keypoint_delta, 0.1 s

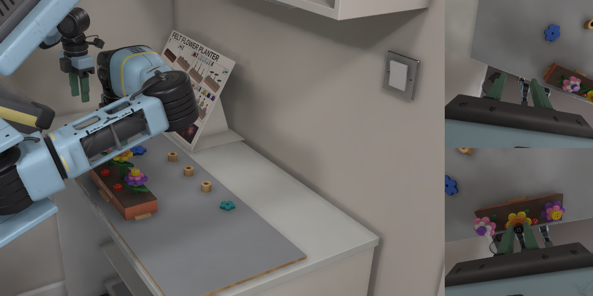R -247 633 1314, 0 100 0, 54 0 -84, 20. L -397 591 1542, 0 100 0, 65 1 -76, 50. Base. Camera 784, 1 44 90, 100 -1 0

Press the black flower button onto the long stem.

R500503500511500483489500517 L500500500 B500500500
